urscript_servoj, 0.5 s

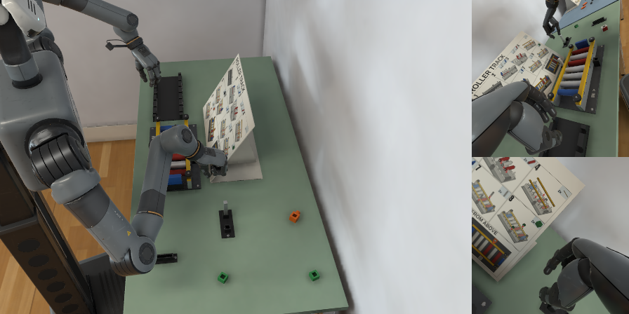R joints 14 34 -48 124 -2 -91 68, 477 -101 914, 0 0 -100, 98 -18 0, 11, tips 16 28 123, 25 66 125, 6 44 75, -13 40 66. L joints 26 113 -53 112 148 -41 -80, 410 418 954, 1 -1 -100, -49 87 -1, 24, tips 17 -27 123, 25 -67 125, 6 -67 125, -13 -40 67. Torso joints 716. Base. Camera 169 -945 1932, 29 63 -72, 91 -41 1
servoj([0.2361, 0.5873, -0.8458, 2.1660, -0.0313, -1.5826, 1.1901]) # right
rq_move(226) # right
set_thumb([0.016, 0.028, 0.123]) # right
set_index([0.025, 0.066, 0.125]) # right
set_middle([0.006, 0.044, 0.075]) # right
set_ring([-0.013, 0.040, 0.066]) # right
servoj([0.4524, 1.9698, -0.9326, 1.9591, 2.5832, -0.7201, -1.4033]) # left
rq_move(192) # left
set_thumb([0.017, -0.027, 0.123]) # left
set_index([0.025, -0.067, 0.125]) # left
set_middle([0.006, -0.067, 0.125]) # left
set_ring([-0.013, -0.040, 0.067]) # left
set_torso([0.716])
set_base([0.000, 0.000, 0.0000])

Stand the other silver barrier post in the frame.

servoj([0.1188, 0.5696, -0.7095, 2.0993, -0.1434, -1.7249, 1.4474]) # right
rq_move(227) # right
set_thumb([0.016, 0.027, 0.123]) # right
set_middle([0.006, 0.044, 0.074]) # right
servoj([0.4522, 1.9698, -0.9325, 1.9592, 2.5820, -0.7196, -1.4027]) # left
rq_move(191) # left
set_thumb([0.017, -0.026, 0.123]) # left
set_base([0.000, 0.000, 0.0002])
